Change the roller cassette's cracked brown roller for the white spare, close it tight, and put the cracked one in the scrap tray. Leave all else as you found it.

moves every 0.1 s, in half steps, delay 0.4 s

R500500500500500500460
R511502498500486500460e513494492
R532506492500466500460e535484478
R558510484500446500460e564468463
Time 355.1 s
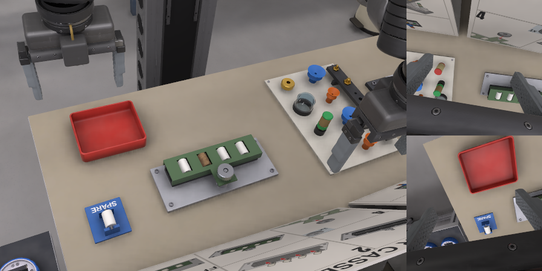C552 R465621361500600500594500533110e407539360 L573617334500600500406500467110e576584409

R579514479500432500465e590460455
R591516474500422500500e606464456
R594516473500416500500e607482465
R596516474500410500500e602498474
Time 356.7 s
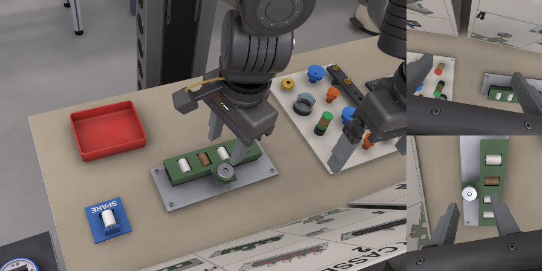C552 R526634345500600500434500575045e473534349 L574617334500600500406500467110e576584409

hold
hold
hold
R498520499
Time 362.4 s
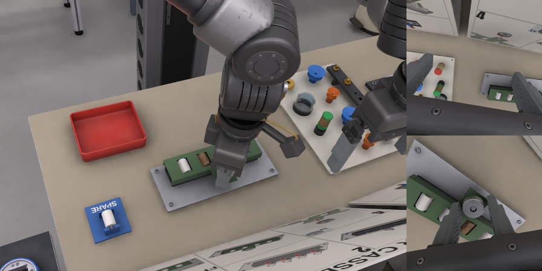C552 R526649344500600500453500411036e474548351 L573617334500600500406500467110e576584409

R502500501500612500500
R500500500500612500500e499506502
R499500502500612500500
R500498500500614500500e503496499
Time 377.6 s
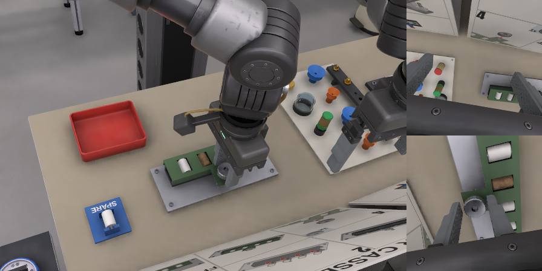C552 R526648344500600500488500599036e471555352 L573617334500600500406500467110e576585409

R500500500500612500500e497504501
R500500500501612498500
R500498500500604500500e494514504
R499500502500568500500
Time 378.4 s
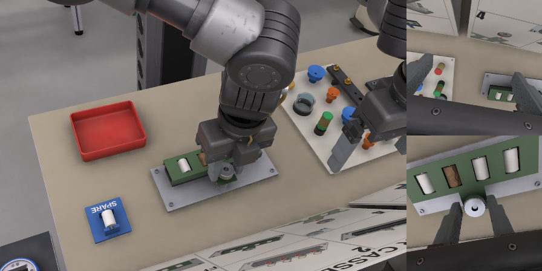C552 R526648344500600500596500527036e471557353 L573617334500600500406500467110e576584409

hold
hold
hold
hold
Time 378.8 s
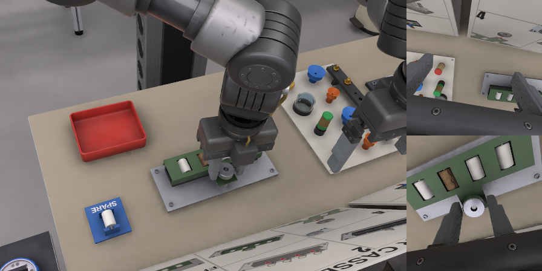C552 R526648344500600500597500526035e471557353 L573617334500600500406500467110e576584409

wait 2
R500500500500454500500
R500500500500408500500
R500500500500388500500e509470492
R500500500500388500500
R500500500500388500500
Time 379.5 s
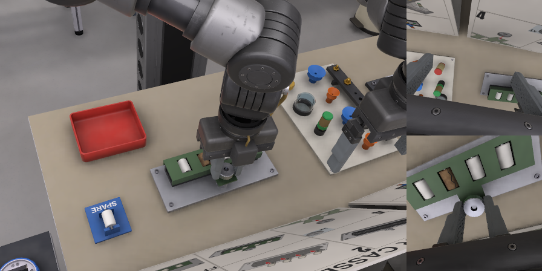C552 R526648344500600500596500529027e471557353 L573617334500600500406500467110e576584409

R498500499500388500500
R498500499500388500500
R498500499500388500500e516468495
R498500499500386500500
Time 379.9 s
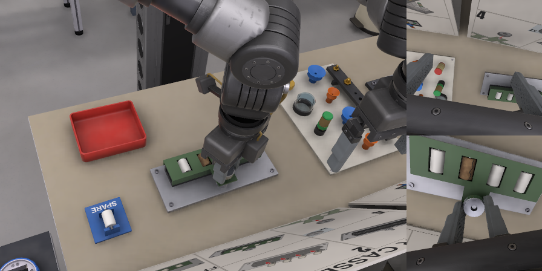C552 R526648344500600500547500589027e472551351 L573617334500600500406500467110e576584409

R498500499500386500500
R499500497497388501500
R499500497498388499500e520470498
R499500497500386500500
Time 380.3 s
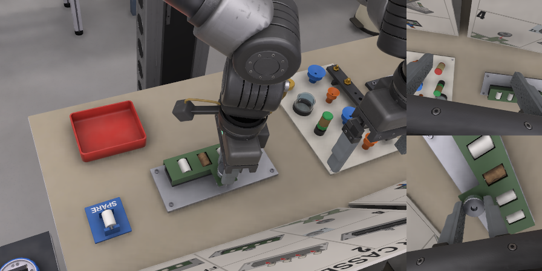C552 R526648344500600500468500595027e475545350 L573617334500600500406500467110e576584409

R499500497498386499500
R499500497498388499500e506490500
R499500497498388499500e498502499
R501500498498388499500e494504500
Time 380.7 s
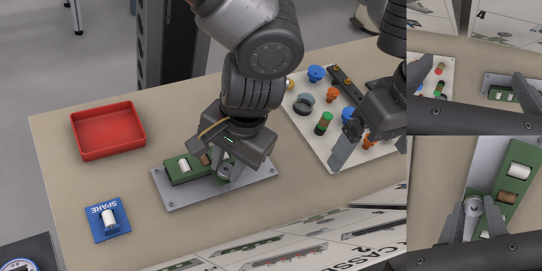C552 R526648344500600501409500541027e478539350 L573617334500600500406500467110e576585409

R501500498498388499500e500500500
R501500498500388500500e502498501
R501500498500388500500e500502500
R501500498500386500500e500502500
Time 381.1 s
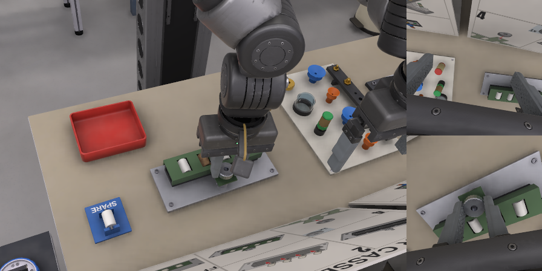C552 R526648344500600500407500462027e479538350 L573617334500600500406500467110e576584409

R501500498500386500500e502498501
R501500498500388500500e497498501
R501500498500388500500e502498501
R501500498500386500500e502496501
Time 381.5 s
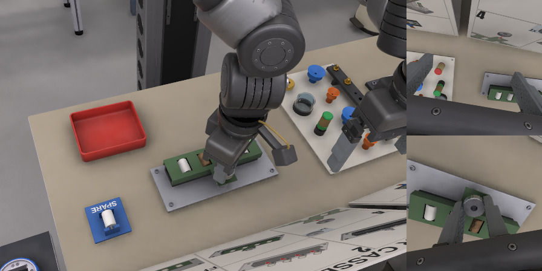C552 R526648344500600500464500407027e479538350 L573617334500600500406500467110e576585409

R500500500500386500500e500500500
R500500500500388500500
R500500500500396500514
R500500500500432500509
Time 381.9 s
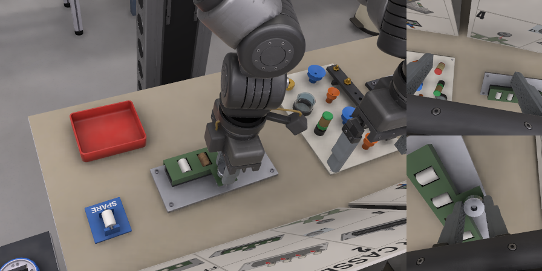C552 R526648344500600500543500410027e480538350 L573617334500600500406500467110e576584409

R500500500500472500500
hold
R500500500500508500500
R500498500500546500500
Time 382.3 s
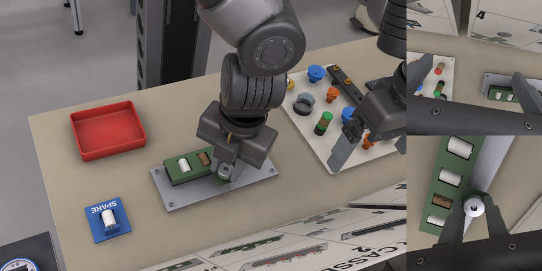C552 R526648344500600500594500467032e482535351 L573617334500600500406500467110e576584409

R499500502500586500500
R499500502500606500500
R500500500500610500500
R500500500500612500500
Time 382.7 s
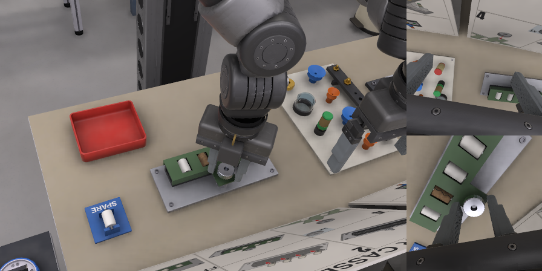C552 R526648344500600500593500464036e481536351 L573617334500600500406500467110e576584409

R500500500500610500500
R500500500500610500500
R500500500500610500500
R502500501500612500500
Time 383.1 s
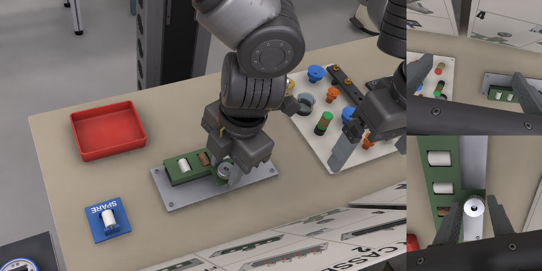C552 R526648344500600500535500406036e477542350 L573617334500600500406500467110e576584409

R500500500500612500500
R499500502500612500500
R500500500500610500500
R500500500500610500500
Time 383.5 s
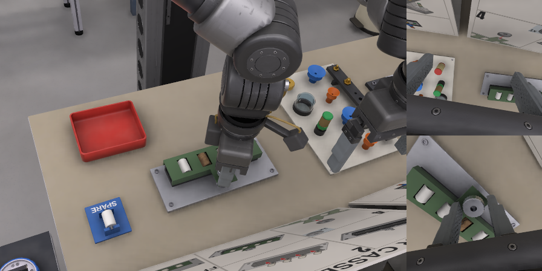C552 R526648344500600500466500406036e473548351 L573617334500600500406500467110e576584409

R500500500499610502500e499514504
R500500500499612502500e504502501
R502500501500612500500e504496499
R499500502500612500500
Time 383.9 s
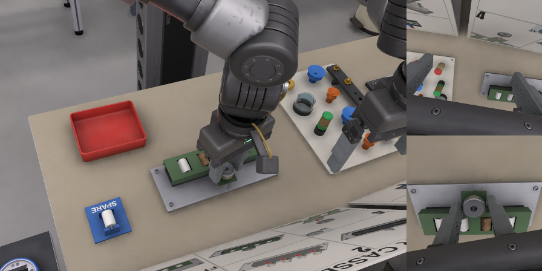C552 R526648344501600500409501459036e471554352 L573617334500600500406500467110e576584409

R499500502500608500500e500500500
R500500500500610500500e500498500
R501498498500612500500e503494499
R499500502500610500500e500502500
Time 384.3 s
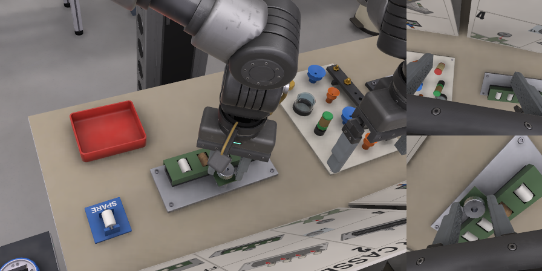C552 R526648344500600500411500547036e471555352 L573617334500600500406500467110e576584409

R500500500500610500500e500500500
R500500500500610500500e500498500
R500500500500610500500e500500500
R499500502500610500500e500500500
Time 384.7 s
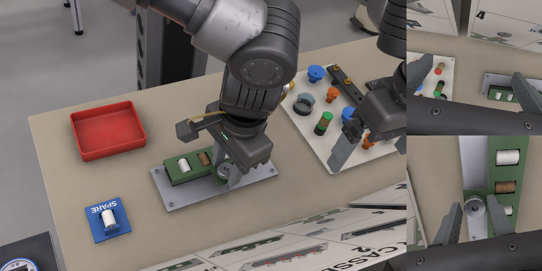C552 R526648344500600500472500596036e471554352 L573617334500600500406500467110e576584409

R499500502500606500500e500500500
R500500500500566500500
R502500501500526500500
hold
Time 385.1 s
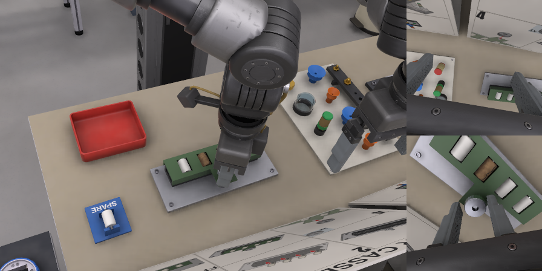C552 R526648344500600500539500592036e471555352 L573617334500600500406500467110e576585409

R500500500500500500464
hold
hold
hold
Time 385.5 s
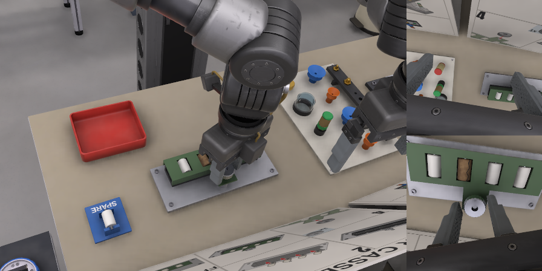C552 R526648344500600500572501569036e472555352 L573617334500600500406500467110e576584409

hold
hold
R500498500500456500500
R500498500500412500500
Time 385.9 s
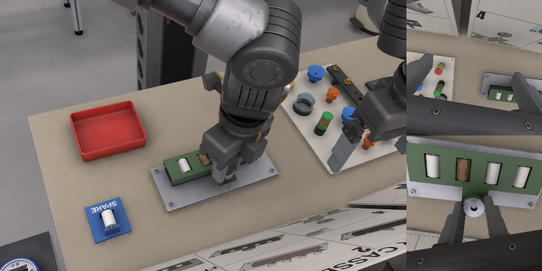C552 R526648344500600500572500569027e471555352 L573617334500600500406500467110e576584409

R500498500500390500500
R498496499500388500500e511470493
R498496499500388500500
R498496499500390500500
R498494499500390500500e515466494
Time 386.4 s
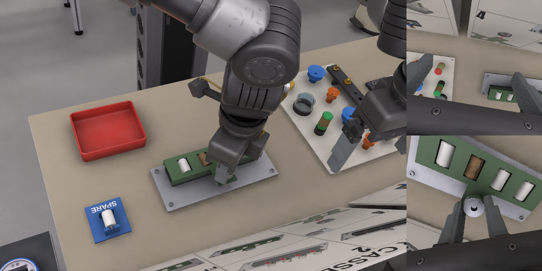C552 R526648344500600500520500598027e472552351 L573617334500600500406500467110e576584409

R498494499500388500500
R499494497500388500500
R499492497500388500500
R499492497500390500500e517462500
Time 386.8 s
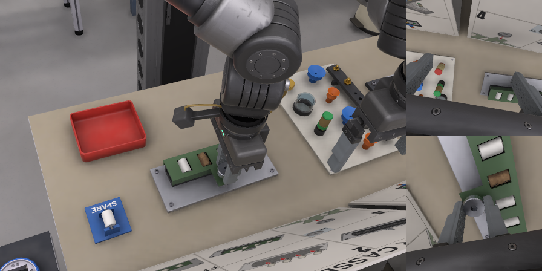C552 R526648344500600500444500583027e474546350 L573617334500600500406500467110e576585409

R499492497500390500500
R499490497498388499500e513478498
R501490498498390499500e503490499
R501490498498390499500e503492499
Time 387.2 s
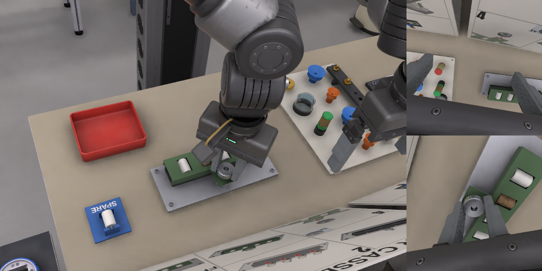C552 R526648344500600501401500517027e478540350 L573617334500600500406500467110e576584409

R501490498498388499500e498496499
R501490498498388499500e496498499
R501490498498388499500e496494499
R501490498498390499500e496494499
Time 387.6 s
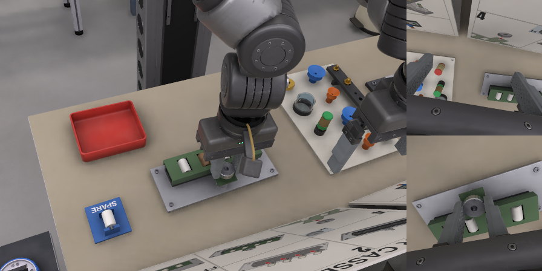C552 R526648344500600501413500450027e479538350 L573617334500600500406500467110e576584409

R501490498500390500500e500490500
R501490498501390498500e503488499
R501490498501388498500e496492499
R503490499500390500500e500494500
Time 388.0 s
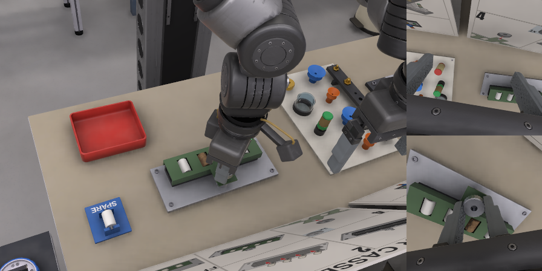C552 R526648344500600500476500403027e479538350 L573617334500600500406500467110e576584409

R502490501500390500500e500492500
R502490501501390498500e504482499
R500492500500396500500
R499498502500432500500
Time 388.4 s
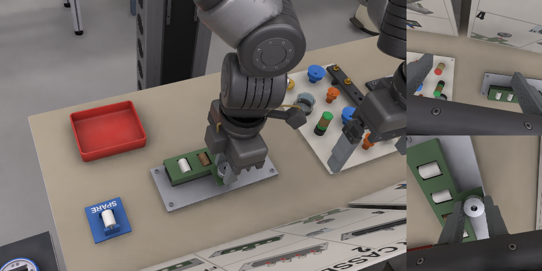C552 R526648344499600500553501415027e480538350 L573617334500600500406500467110e576584409

R499500502500472500500
hold
hold
R500500500
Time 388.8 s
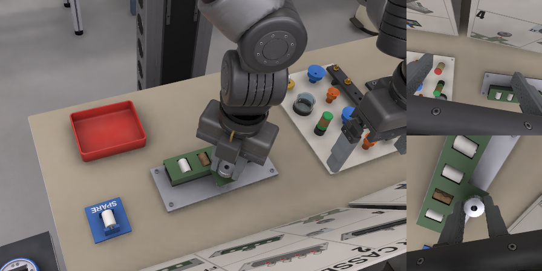C552 R526646344500600500595500469027e482534351 L573617334500600500406500467110e576585409

hold
hold
R500486500500502500500
R501474504500506500500
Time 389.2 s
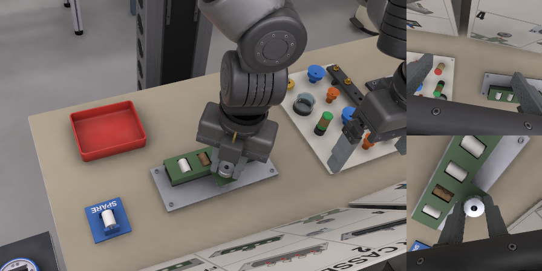C552 R526647344500600500595500469027e481534351 L573617334500600500406500467110e576585409

R507470523500522500500
R515478548500542500500
R527484575500558500500
R534492596500570500500
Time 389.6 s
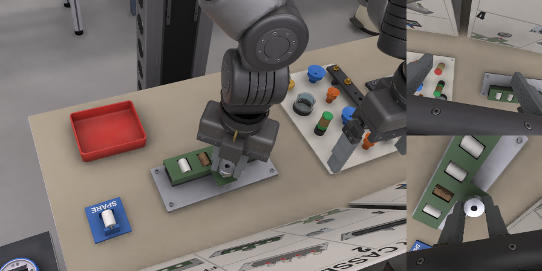C552 R526644344500600500595500468027e481532350 L573617334500600500406500467110e576585409

R536502603502576501500
R535510601502578501500
R532530591500578500500
R523546574500574500500
